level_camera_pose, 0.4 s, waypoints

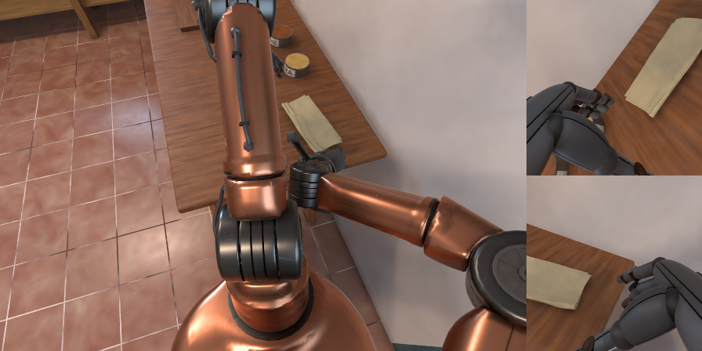R 143 574 387, -19 77 61, 96 0 29, 61, tips 13 -11 103, 13 89 104, 5 36 63, -8 34 56. L 0 552 645, 1 100 2, -97 1 -26, 81, tips 12 11 103, 17 -89 104, 3 -89 105, -11 -90 102. Camera 1474, 0 87 50, 100 0 0
R536643347481577561596500529061t500500500i500500500m500500500r500500500 L500638411501600502403501474081t500500500i500500500m500500500r500500500

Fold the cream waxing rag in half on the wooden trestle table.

done
